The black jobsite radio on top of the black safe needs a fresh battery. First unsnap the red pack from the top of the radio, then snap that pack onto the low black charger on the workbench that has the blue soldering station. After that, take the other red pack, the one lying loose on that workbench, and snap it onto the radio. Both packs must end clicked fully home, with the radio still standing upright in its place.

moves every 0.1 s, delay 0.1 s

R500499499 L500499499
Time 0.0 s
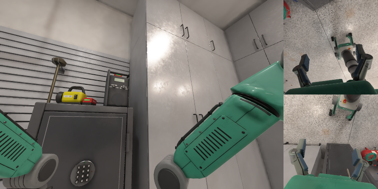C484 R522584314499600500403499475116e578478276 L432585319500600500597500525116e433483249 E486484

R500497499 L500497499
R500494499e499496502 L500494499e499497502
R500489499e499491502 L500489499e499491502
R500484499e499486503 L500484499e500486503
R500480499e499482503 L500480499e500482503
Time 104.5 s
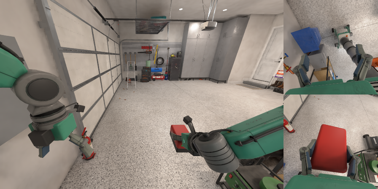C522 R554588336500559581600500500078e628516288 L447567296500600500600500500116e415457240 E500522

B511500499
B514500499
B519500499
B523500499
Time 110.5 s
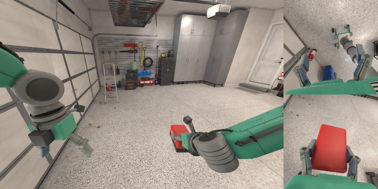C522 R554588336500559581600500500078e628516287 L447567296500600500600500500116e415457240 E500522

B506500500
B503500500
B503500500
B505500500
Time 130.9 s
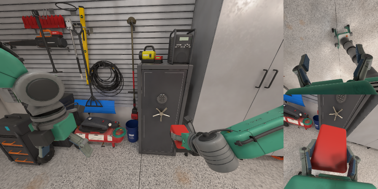C522 R554588336500559581600500500078e627516288 L447567296500600500600500500116e415457240 E500522

B555465517
B552467516
B549469515
B546471514
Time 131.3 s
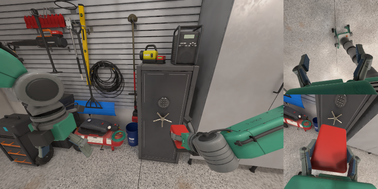C522 R554588336500559581600500500078e627516288 L447567296500600500600500500116e414457240 E500522

B542473513
B539475512
B535477511
B531480509
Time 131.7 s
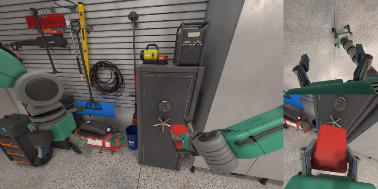C522 R554588336500559581600500500078e627516288 L447567296500600500600500500116e414457240 E500522

B526483508
B522486507
B518489506
B513491504
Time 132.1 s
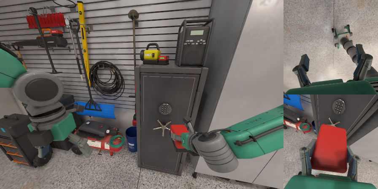C522 R554588336500559581600500500078e627516288 L447567296500600500600500500116e414457240 E500522

B508494503
B504497501
hold
hold
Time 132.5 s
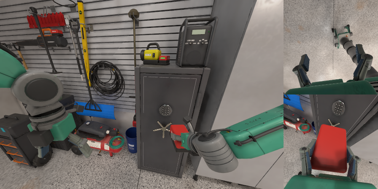C522 R553588336500559581600500500078e627516288 L446567296500600500600500500116e414457240 E500522

hold
hold
hold
hold
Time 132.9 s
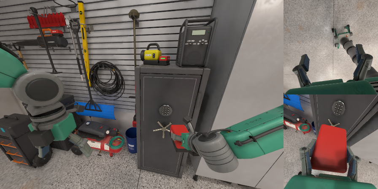C522 R554588336500559581600500500078e628516288 L447567297500600500600500500116e415457240 E500522

hold
hold
hold
E495495
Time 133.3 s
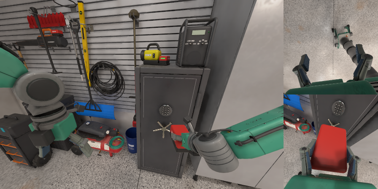C522 R554588336500559581600500500078e628516288 L447567297500600500600500500116e415457240 E500522

R499497498 E473478
E442452
E412427
E398415
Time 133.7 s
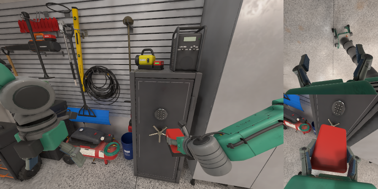C518 R544590340493559580600500509078e622518298 L441569291500600500600500508116e414459232 E495518

E406422
E435445
hold
hold
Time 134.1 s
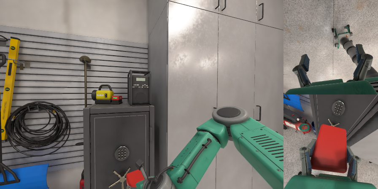C500 R497599347463559572589500546078e585527337 L420577262500600500589500546116e418468198 E473499

hold
hold
hold
hold
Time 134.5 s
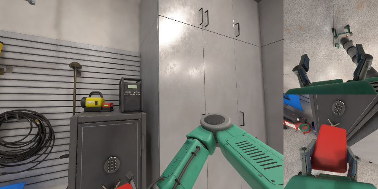C497 R491600346459559570586500550078e579528341 L419579258500600500587500550116e419469194 E470497

R501490499
R503482500501501500500
R506471502502502501500
R508462503502503501500e517483491
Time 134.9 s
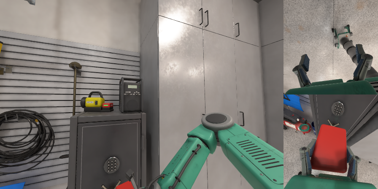C497 R492597347460559570587500550078e581526340 L419579258500600500587500550116e419469193 E470497

R509452506502504501500e522481488
R510445508502504501500
R511442509503504501500
R512441508503504501500e524479482
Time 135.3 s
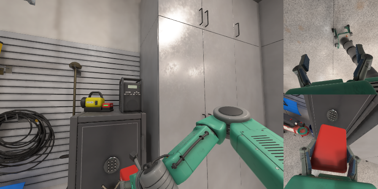C497 R495583349462557573589500546078e590518335 L419579258500600500587500550116e419469194 E470497

R513442508503504501500e523484483
R513444508503504501500e521487484
R513446507503504501500
R513447508503505501500
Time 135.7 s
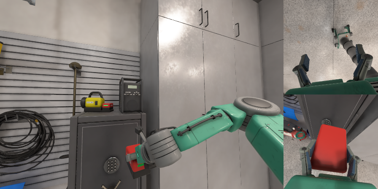C497 R501557354466554577591499541078e600510328 L419579258500600500587500550116e419469194 E470497

R513445508503504501500
R513443509503504501500e512492487
R511442509503504502500e508492489
R510442508503505502500e503490490
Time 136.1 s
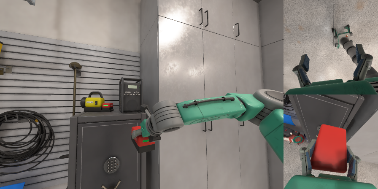C497 R507536358470552580594499535078e607505321 L418579258500600500587500550116e419469194 E470497

R510444507504504501500
R511445506504504501500
R512445506503504501500
R513443505503504501500e499489491
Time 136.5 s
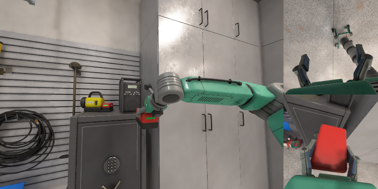C497 R511514363474548584595500530078e608500316 L418579258500600500587500550116e419469194 E470497

R514443505503503501500e499491492
R515444504504502501500e499491492
R516443504504502501500e497494495
R517443503504502501500e494495499
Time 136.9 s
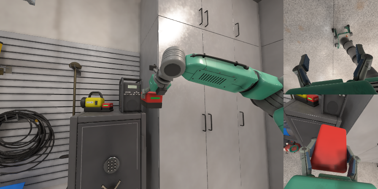C497 R517492366477546586597500526078e608496312 L418579258500600500587500550116e419469194 E470497

R517444503503502501500e492493497
R516443503504502501500e490488493
R514445502504502500500e487485491
R511446502504502500500e485484491
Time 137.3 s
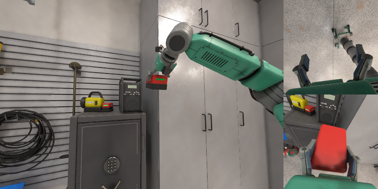C497 R524469369479542588597500523078e605492310 L418579258500600500587500550116e418469194 E470497

R510447502504502501500e482483490
R511445502504502501500e479483489
R513445502504502501500e477483489
R515446503504502501500e474483489
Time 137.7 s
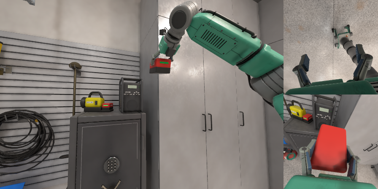C497 R529448371481539590598500521078e598485305 L418579258500600500587500550116e418469194 E470497

R515450503504502501500
R513455502503502501500
R508464500503502500500
R504475499
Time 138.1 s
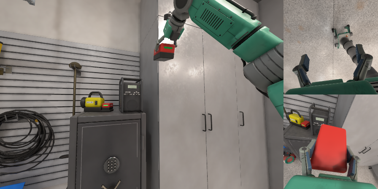C497 R536428374483536592598500518078e586478300 L418578258500600500587500550116e418469194 E470497

R501487498502501500500
hold
R500497497
hold
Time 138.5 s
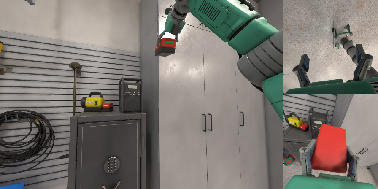C497 R537422374484535592599500517078e581476298 L418579258500600500587500550116e419469194 E470497

hold
B504499500
B511497501
B519494502
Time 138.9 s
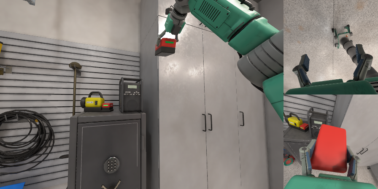C497 R537422374484534593599500517078e581476298 L418578258500600500587500550116e418469194 E470497

B526492503
B534490504
B541488505
B547486506
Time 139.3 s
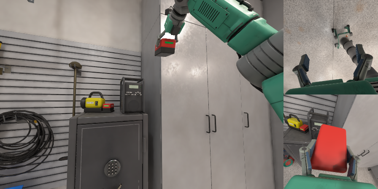C497 R537422374484534593599500517078e581476299 L418579259500600500587500550116e419469195 E470497

B553485507
B559484507
B563482507
B566481508
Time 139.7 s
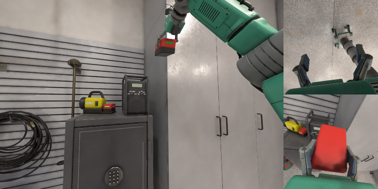C497 R537422374484534593599500517078e581476299 L418578259500600500587500550116e418469195 E470497

B569480508
B571480508
B572479508
B572479509
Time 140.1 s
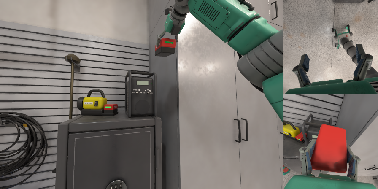C497 R537423374484534592599500517078e581476298 L418579259500600500587500550116e419469194 E470497

B571480509
B569480508
B567481507
B563482507
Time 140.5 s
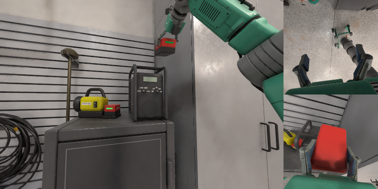C497 R537423374484535592599500517078e581476297 L418578258500600500587500550116e418469193 E470497

B559483507
B553484507
B548486506
B541488505
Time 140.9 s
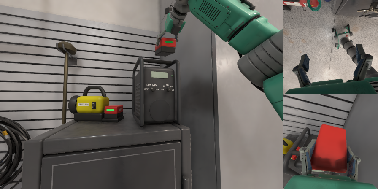C497 R537423374484535592599500517078e581476297 L418579258500600500587500550116e419469193 E470497

B534490504
B526493503
B519495502
B511497501
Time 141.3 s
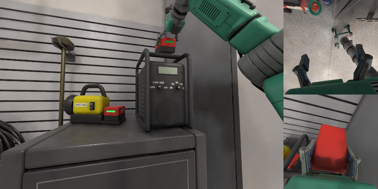C497 R537423374484535592599500517078e581476296 L418578258500600499587500550116e418469192 E470497

hold
hold
hold
hold
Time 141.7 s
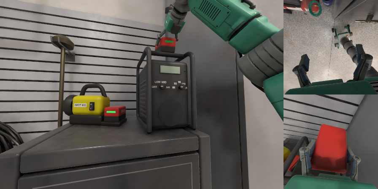C497 R537422373484534593599500517078e581476297 L418578258500600500587500550116e418469192 E470497

hold
hold
hold
hold
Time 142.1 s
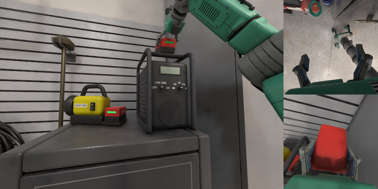C497 R537423374484535592599500517078e581476298 L418579258500600500587500550116e419469194 E470497

hold
hold
R496501498498500500500
R491506500495499499500
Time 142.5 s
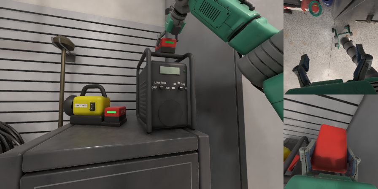C497 R537423374484534593599500517078e581476298 L418578258500600500587500550116e419469194 E470497

R485512503491498498500
R481516505489498497500
R480521505488498497500
R484522502490499498500
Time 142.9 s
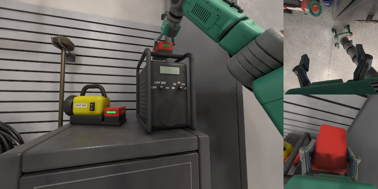C497 R532428377483546587598500519078e572476298 L418578258500600500587500550116e418469194 E470497

R492521500492499498500
R498518499494499499500
R502512498496500500500
R501506497498500500500
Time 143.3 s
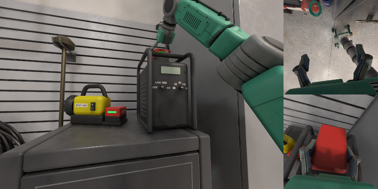C497 R528438379483557580598500521078e571477301 L419579258500600500587500550116e419469194 E470497

R500501497
hold
hold
hold
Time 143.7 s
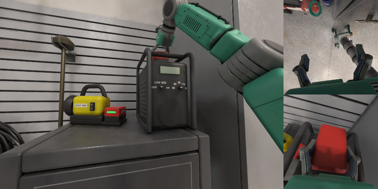C497 R528440379483559579598500521078e572478302 L418578258500600500587500550116e419469193 E470497

hold
hold
R500497495
R499497494
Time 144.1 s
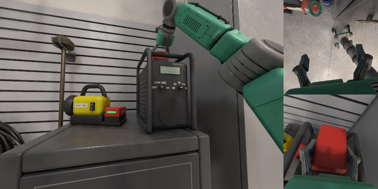C497 R528440379483559579598500521078e572478302 L418578258500600500587500550116e419469193 E470497

R500497495500500500500
hold
R499497496
hold
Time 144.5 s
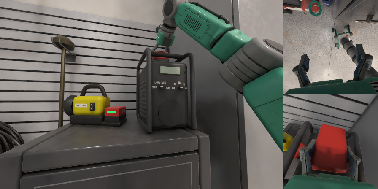C497 R528440379483559579598500521078e572478302 L418578258500600500587500550116e419469194 E470497

R499498497
R499499498
R499501498
R499503499
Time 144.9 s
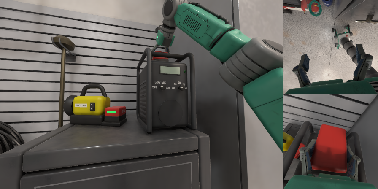C497 R528441379483559579598500521078e572478302 L418578258500600500587500550116e419469194 E470497

R499504498
R500503497
R500502496500499500500e503504507
R500502497
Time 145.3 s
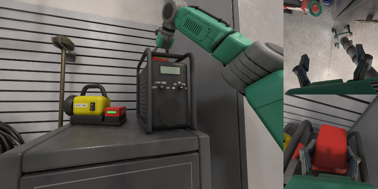C497 R528443379483559579598500521078e576479303 L418578258500600500587500550116e419469193 E470497

R500502498
hold
hold
R500499497
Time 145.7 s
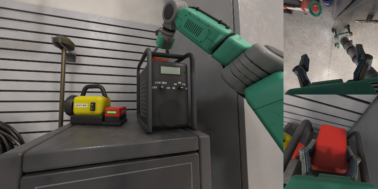C497 R528443379483559579598500521078e576479305 L419579258500600500587500550116e419469194 E470497

R500497497
hold
hold
R500496497
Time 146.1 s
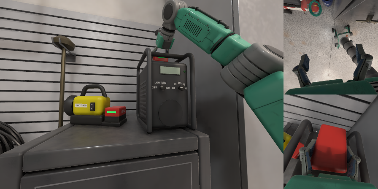C497 R528443380483559579598500521078e575479305 L418579258500600500587500550116e419469194 E470497

hold
hold
R500499497500500500527
R500500497
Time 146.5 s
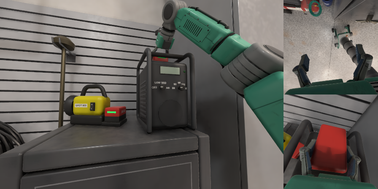C497 R528443380483559579598500521078e575479305 L418578258500600500587500550116e419469194 E470497

R500501497
hold
hold
R499498499
